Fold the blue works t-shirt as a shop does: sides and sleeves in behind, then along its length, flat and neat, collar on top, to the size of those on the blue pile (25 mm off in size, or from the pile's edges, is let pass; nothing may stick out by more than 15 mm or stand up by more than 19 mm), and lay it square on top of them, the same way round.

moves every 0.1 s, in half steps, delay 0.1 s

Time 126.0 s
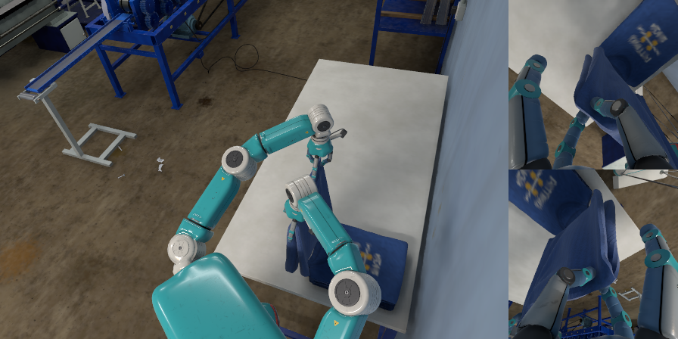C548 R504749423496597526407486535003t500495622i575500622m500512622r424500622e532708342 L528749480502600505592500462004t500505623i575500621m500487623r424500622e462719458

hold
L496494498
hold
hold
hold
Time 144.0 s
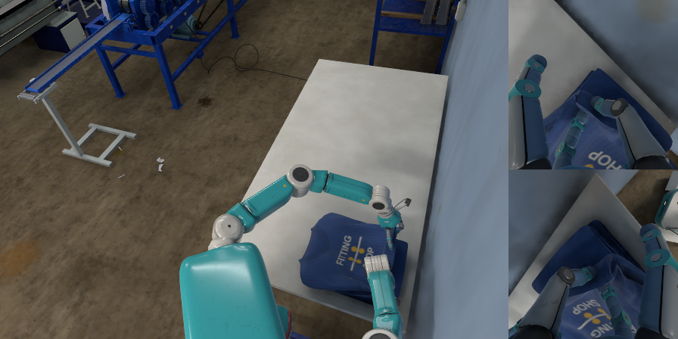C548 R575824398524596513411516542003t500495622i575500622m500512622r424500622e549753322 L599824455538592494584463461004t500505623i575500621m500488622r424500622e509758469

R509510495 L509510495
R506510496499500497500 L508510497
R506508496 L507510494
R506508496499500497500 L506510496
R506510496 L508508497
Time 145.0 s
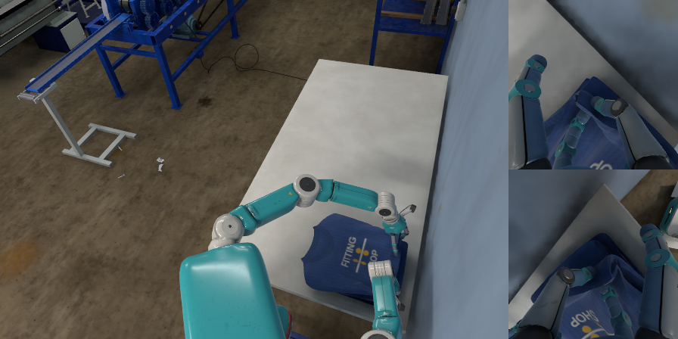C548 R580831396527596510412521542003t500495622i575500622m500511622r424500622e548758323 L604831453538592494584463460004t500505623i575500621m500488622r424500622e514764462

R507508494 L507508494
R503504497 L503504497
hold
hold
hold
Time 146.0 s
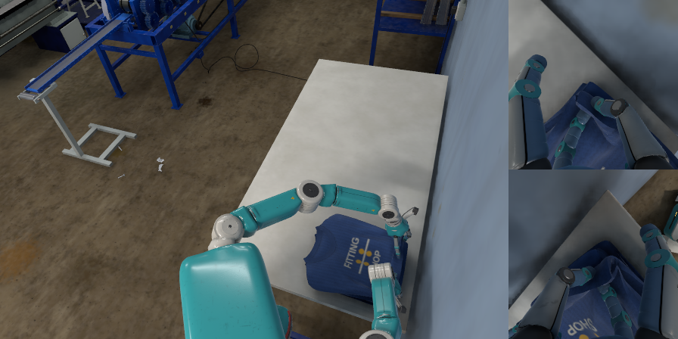C548 R583834395531595509413525542003t500495622i575500622m500511622r424500622e547759324 L607834452538592493584463461004t500505623i575500621m500488622r424500622e516767457

R506502496497500497500 L503502497498498499500
R503500497
L501498498500500500500
R499498497
hold
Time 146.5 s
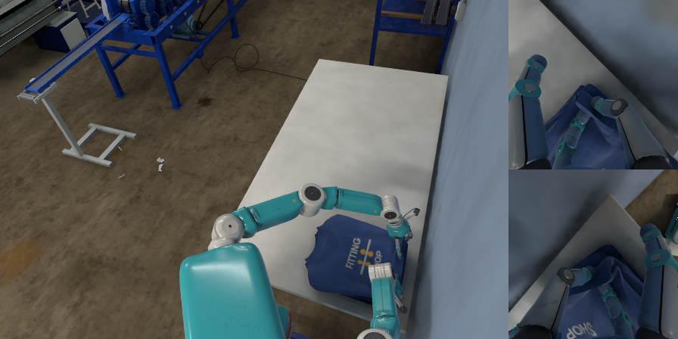C548 R584834394532594507413527542003t500495623i575500622m500511622r424500622e547760325 L608835451538592493584463462004t500505623i575500621m500488622r424500622e517768454

hold
hold
Lt500494495
Lt500506500
Lt500506499
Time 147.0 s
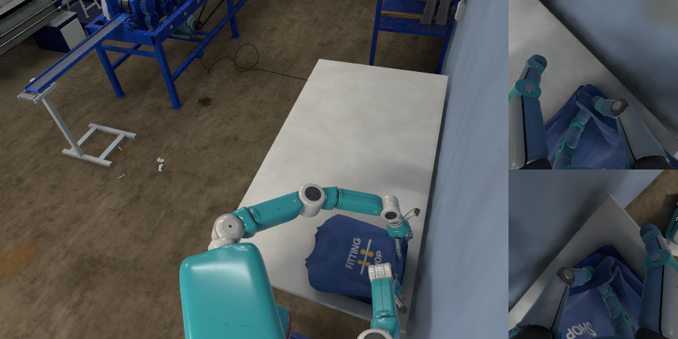C548 R584834394532594507413527542003t500495623i575500622m500511622r424500622e547760325 L608835451538592493584463461004t500507624i575500621m500489622r424500622e517768454

Lt500506499
Lt500506499
Lt500506498
Lt500506498
Lt500507498
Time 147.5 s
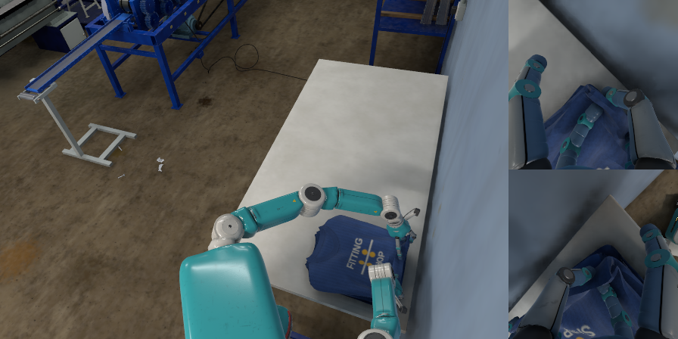C548 R584834394532594507413527542003t500495623i575500622m500511622r424500622e547760325 L608835451538592493584463462004t500524625i575500621m500507612r424500622e517768454

Lt500506499
hold
hold
Lt500498499
Lt500497498
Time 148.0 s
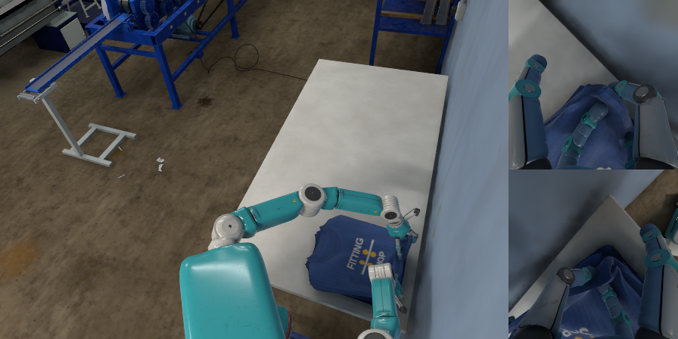C548 R584834394532594507413527542003t500495623i575500622m500511622r424500622e547760325 L608835451538592493584463462007t500533623i575500621m500512607r424500622e517768454

hold
hold
Lt500498498
Rt500506495
Rt500494499
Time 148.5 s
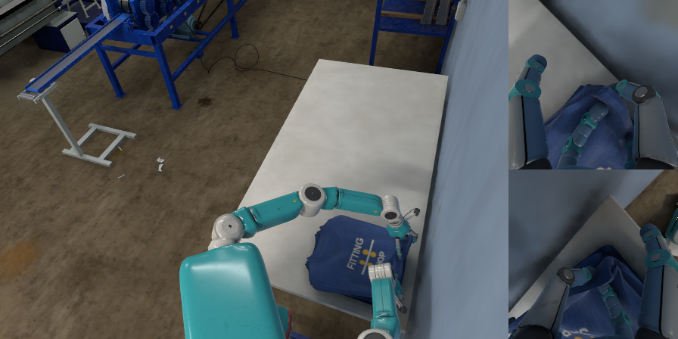C548 R584834394532594507413527542003t500495623i575500622m500511622r424500622e547760325 L608835451538592493584463462004t500530621i575500621m500513606r424500622e517768454

Rt500494499 Lt500497498
Rt500494499
Rt500494499 Lt500497498
Rt500494499 Lt500497498
Rt500492499
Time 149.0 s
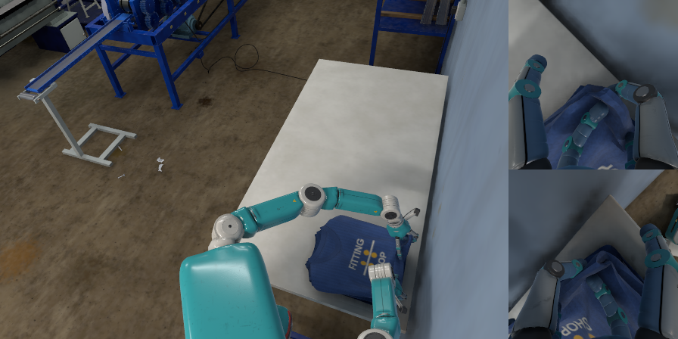C548 R584835394533594507413527542003t500479624i575500622m500496614r424500622e547760325 L608835451538592493584463462003t500529620i575500621m500513606r424500622e517768454

Rt500491499
Rt500493499
Rt500496500
Rt500499499
Rt500502499
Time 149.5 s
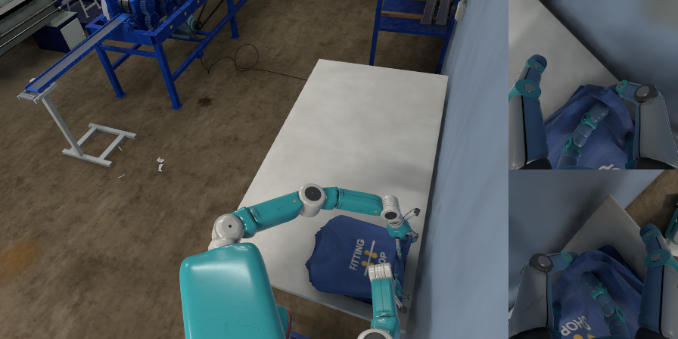C548 R584835394533594507413527542008t500468623i575500622m500490608r424500622e547760325 L608835451538592493584463462003t500529619i575500621m500513606r424500622e517768454

Rt500503498
Rt500503498
hold
Rt500502498
Rt500502498 Lt500512502m500494505
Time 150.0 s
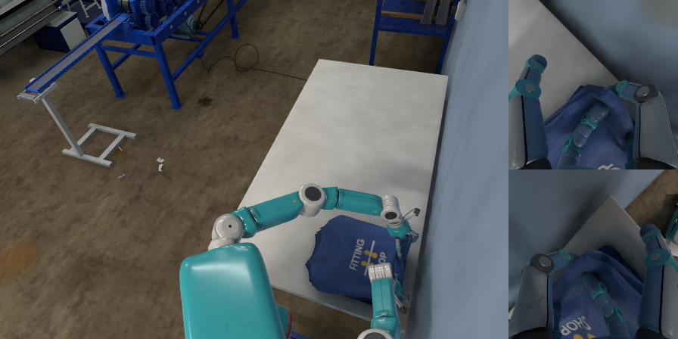C548 R584835394533594507413527542005t500470621i575500622m500489608r424500622e547760325 L608835451538592493584463462003t500529619i575500621m500513606r424500622e517768454

Rt500503498 Lt500513502
Rt500503498 Lt500512501
Rt500503498 Lt500508500
hold
hold
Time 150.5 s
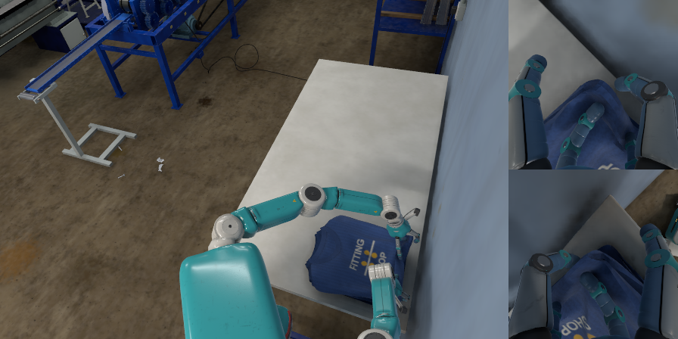C548 R584835394533594507413527542004t500471619i575500622m500489607r424500622e547760325 L608835451538592493584463462022t500543621i575500621m500507611r424500622e517768454

Lt500500499
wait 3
R501492498 L498492499
R503486499 L500486500
R503484497 L501482498
R502484496 L499484497
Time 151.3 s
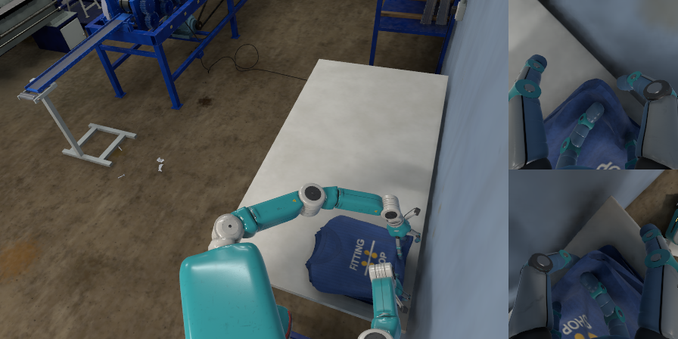C548 R584833394533594507413527542004t500471619i575500622m500489607r424500622e547759325 L608834451538592493584463462024t500545620i575500621m500507611r424500622e517767454

R502484496 L499484497
R503484497498502499500 L501484498500502500500t500499500
R501480498 L498480499
R498476499 L498476499
R498474499 L496474500
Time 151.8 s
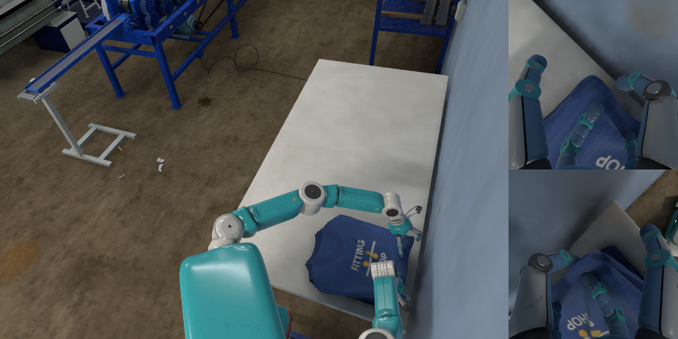C548 R585830394533594506414527542004t500471619i575500622m500489607r424500622e548757324 L608830451537592493584463461024t500544620i575500621m500507611r424500622e517765455

R498474499 L496474500
R500474500t500503499 L497474501
R498472499 L496472500
R487470501 L487470501
R474468505502500501500 L477468504499500502500
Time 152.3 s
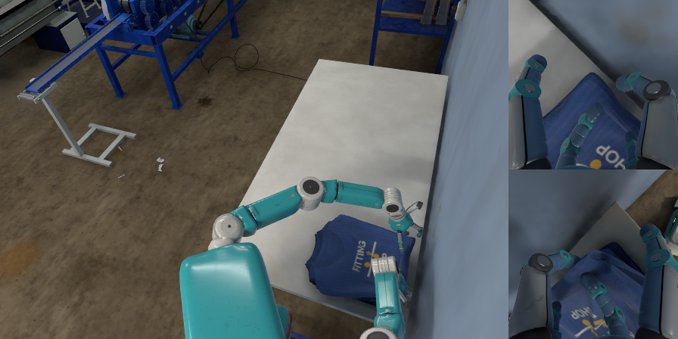C548 R585823394533594506414528542004t500472619i575500622m500489608r424500622e548753323 L608823451538592493584463461024t500544620i575500621m500507611r424500622e516761457

R467466508 L472466504
R469466507 L475466503497500501500
R469466507499500502500 L475464503497500503500
R468466509 L472466504
R467466508 L472466504499500502500
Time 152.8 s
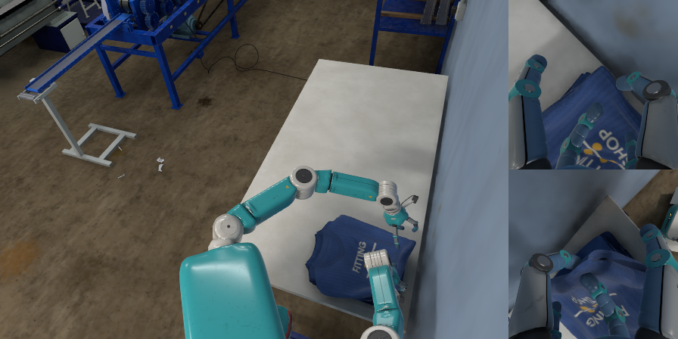C548 R578815395532594506413527542004t500472619i575500622m500489608r424500622e548747323 L602815452536593491585463462024t500544620i575500621m500507611r424500622e511755466

R469466507502500501500 L475468503499500502500
R481478503 L484478502
hold
hold
hold
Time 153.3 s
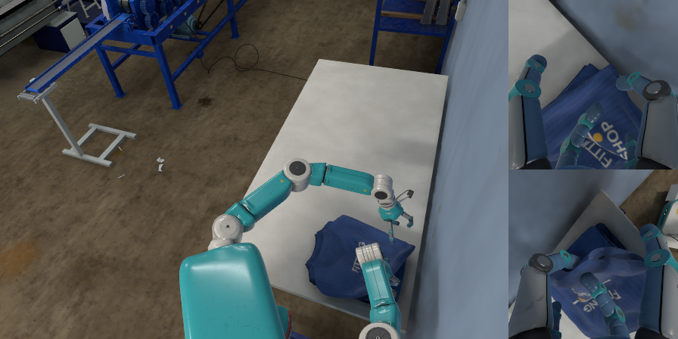C548 R572809397532595507413526543004t500472619i575500622m500490608r424500622e547742323 L597809453535593491585464462024t500544620i575500621m500507611r424500622e508751470

hold
hold
hold
hold
R487478501500498500500t500497502i521500487m500515508r480500487 L487478501499500502500t500499501i521500487m500488506r479500487
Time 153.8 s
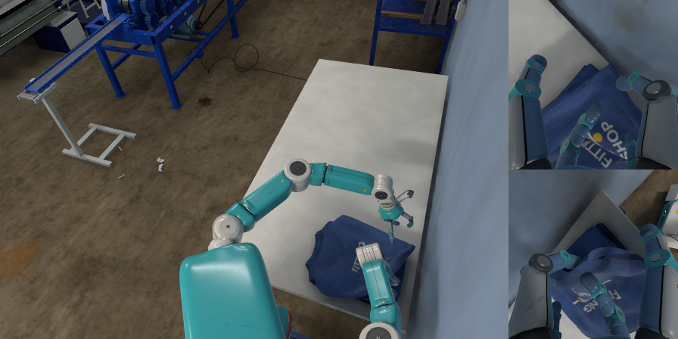C548 R572809397532595507413526542004t500472619i575500622m500490608r424500622e547742323 L597809453535593491585464462024t500544620i575500621m500507611r424500622e508751470

R474460505501498503500t500477504i518500490m500561515 L475460503t500506503i519500489m500453513
R467452506t500464502i514500491m500587505 L471452503499500502500t500512503i516500489m500437511
R467454506t500467501i507500494m500568502r493500494 L471454503498500504500t500520502i507500495m500440506
R469456507501500503500t500477500m500539497 L472454504t500521501m500457500e481468514
R471456508t500487500i502500498m500512500 L472456504499500502500t500517500m500475498
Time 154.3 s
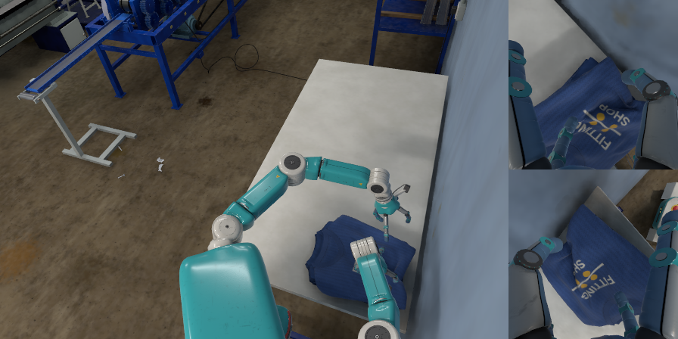C548 R567801398530595508413525542109t500440623i594500610m500562622r405500610e546737322 L592801453533594490586466462090t500556623i594500610m500452625r405500609e504746474

R470456505t500494500i502500498m500502502 L471454503498500504500
R470454505502498501500m500498502 L471454503
R469454507 L472454504499498502500
R469454507501500503500 L473456502498500504500
R469456507501500503500 L471454501
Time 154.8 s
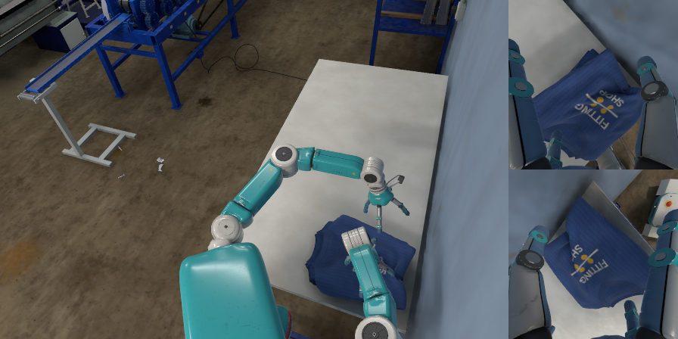C548 R559789400529595509412523541126t500427623i594500610m500573623r404500608e544730323 L585789454531594489587467463126t500573623i596500609m500427623r404500609e498739477

R470456505 L472454504499500502500
R472454506501500503500 L472456504499500502500
R472458506 L473458502498500504500
R481474503 L482472501
R493488501
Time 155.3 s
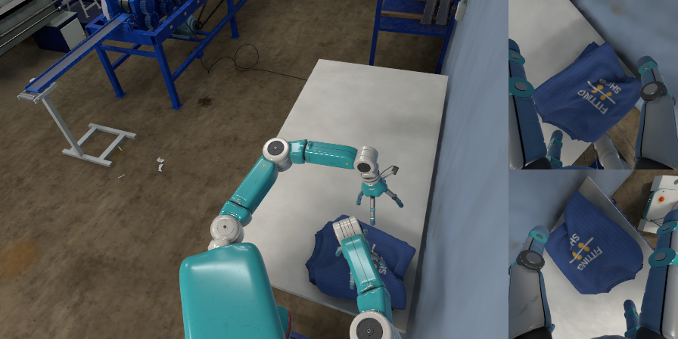C548 R551778402527596510411520542126t500427623i594500610m500573623r404500608e541724324 L577778455529595488588469463126t500573623i596500609m500427623r404500609e493734480

hold
hold
R490494494502498501500 L484514496501500503500t500496500m500504500
R481492488504498500500 L470530494502500505500t500488500m500512500
R480492485 L464536492504500506500
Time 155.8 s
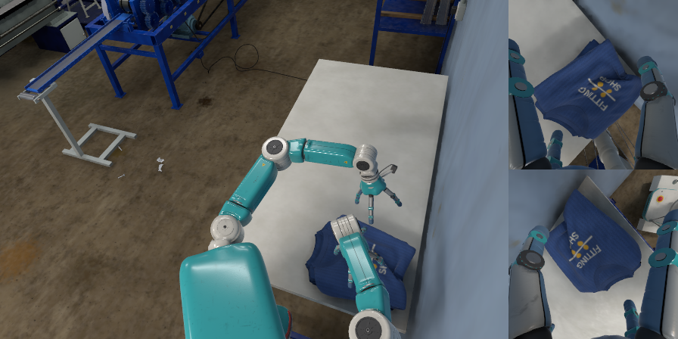C548 R550777401526596511411520541126t500427623i594500610m500573623r404500608e541723323 L576778455527595488588470463126t500572623i596500609m500428624r404500609e492733480

R480492485502500501500 L466538493503498508500t500490499m500510499
R480492485504500502500 L465538495501500507500t500493499m500510499
R482492486 L465536495501500507500t500494500m500511500
R480492485502500501500 L466536493503500508500t500495500m500512500
R479492487502500501500 L466536493504500506500t500494500m500512500
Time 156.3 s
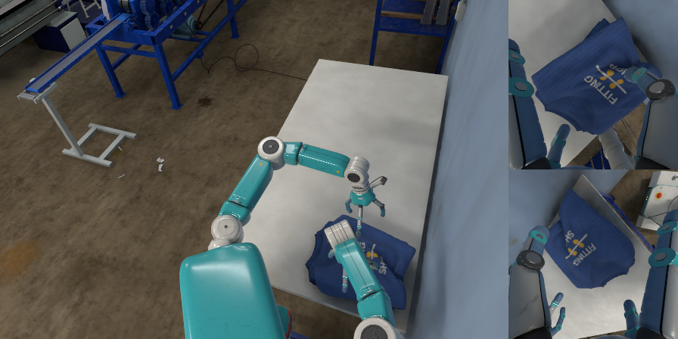C548 R545775398526595514411518541126t500427623i594500610m500573623r404500608e543721318 L567789454521597490590477463097t500556623i596500609m500446623r404500609e488736484

R482490486504500500500 L466536493504500506500t500493500m500512500
R480490485 L466536493503500508500t500492500m500505500
R479492487502500501500 L466536493503500508500t500492500m500505500
R479492487504500502500 L465536495501500507500t500492500m500504500e491504505
R480490485 L466536493501500507500t500499500m500501500
